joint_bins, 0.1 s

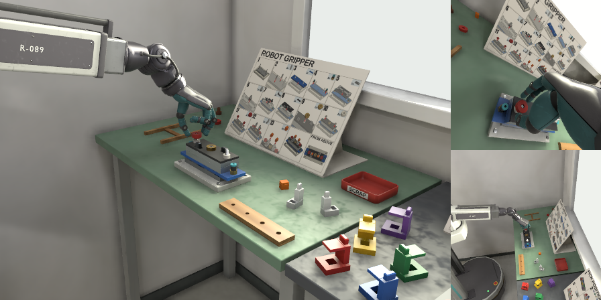R joints 11 77 36 -20 -45 34, 640 -145 103, -1 0 -100, 82 -58 -1, 33, tips 15 24 122, 24 71 123, 6 72 123, -8 31 77, -18 32 69. Torso joints 708. Base. Camera -277 -894 529, 75 54 -38, 58 -81 0

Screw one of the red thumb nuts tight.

136 128 129 169 130 62 90 128 128 128 128 128 128 128 128 128 128 128 128 128 128 128 128 128 128 128
